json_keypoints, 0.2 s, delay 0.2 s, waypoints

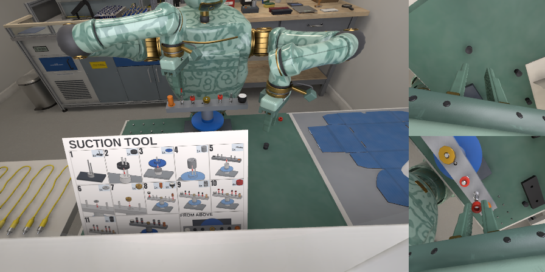R 374 -99 221, 0 0 -100, 94 -34 0, 17. L 501 195 146, 0 -1 -100, 77 -64 1, 30. Base. Camera 986 -5 577, -72 -2 -70, 2 100 -5
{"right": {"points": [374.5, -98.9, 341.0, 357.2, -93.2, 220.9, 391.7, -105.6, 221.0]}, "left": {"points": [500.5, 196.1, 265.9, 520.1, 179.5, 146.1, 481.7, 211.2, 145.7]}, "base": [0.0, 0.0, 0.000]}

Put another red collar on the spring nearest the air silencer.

{"right": {"points": [375.4, -94.6, 329.0, 365.2, -91.9, 209.0, 383.9, -98.9, 208.9]}, "left": {"points": [499.6, 195.8, 264.9, 519.5, 178.8, 145.1, 481.1, 210.5, 144.6]}, "base": [-0.1, 0.3, 0.001]}
